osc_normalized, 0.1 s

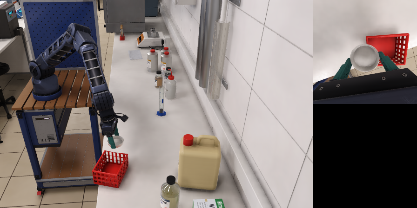R 899 432 980, 3 17 -99, 99 -16 0, 79. Camera 2017 523 1843, -86 8 -51, 9 100 1

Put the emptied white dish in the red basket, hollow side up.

[0.112, -0.020, -0.018, 0.000, 0.000, 0.000, -0.29]
